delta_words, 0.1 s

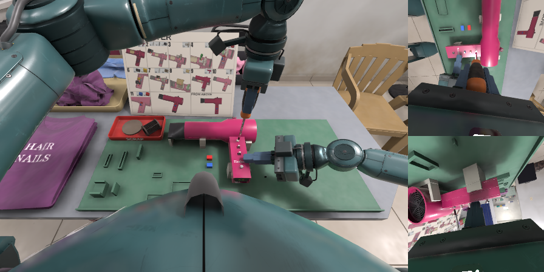R 124 416 250, -86 46 24, -27 0 -96, 0. L 108 274 319, 1 100 0, 29 0 96, 29. Base. Head 0 52. Camera 509, 0 78 62, 100 0 0

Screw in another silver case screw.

R right 1 down 3 tipaway 0 L left 1 up 1 away 2 ccw 30 close 29
